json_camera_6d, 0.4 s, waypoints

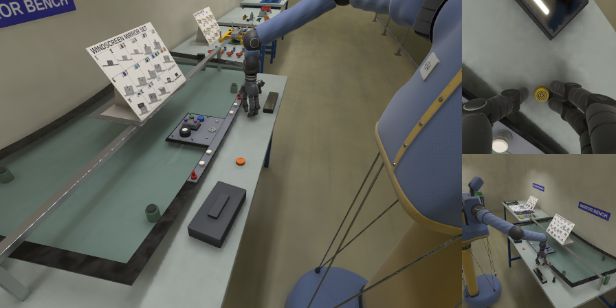R 97 -232 1360, -1 78 63, 44 57 -70, 30, tips 0 -27 176, 15 26 178, -15 26 178. Base. Camera 701, 0 -78 -63
{"arm": {"position": [0.097, -0.232, 1.360], "rotation": [0.898, -0.273, 0.346, 0.441, 0.567, -0.696], "gripper": 0.030, "thumb": [0.000, -0.027, 0.176], "index": [0.015, 0.026, 0.178], "middle": [-0.015, 0.026, 0.178]}, "base": [0.000, 0.000, 0.000]}

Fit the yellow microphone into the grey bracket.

{"arm": {"position": [0.097, -0.232, 1.360], "rotation": [0.898, -0.273, 0.346, 0.441, 0.568, -0.695], "gripper": 0.020, "thumb": [0.000, -0.022, 0.176], "index": [0.015, 0.021, 0.178], "middle": [-0.015, 0.021, 0.178]}, "base": [0.000, 0.000, 0.000]}
